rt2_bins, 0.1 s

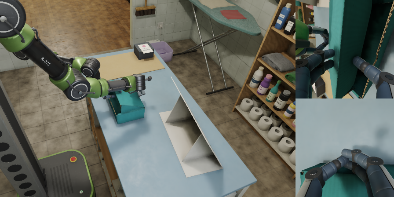R 618 14 70, 31 23 -92, 0 -97 -24, 0, tips 0 -1 143, 12 3 145, -12 2 145. L 464 9 117, 74 -1 -67, -67 0 -74, 33, tips 0 24 145, 12 -26 146, -12 -27 147. Base. Camera 190 -946 1025, 32 65 -69, 92 -40 6

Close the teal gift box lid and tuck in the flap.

0 128 128 128 128 128 128 254 128 128 128 128 128 128 128 128 128 127 127 127 128 141 128 219 128 128 128 128 128 128 128 128 128 128 128 128
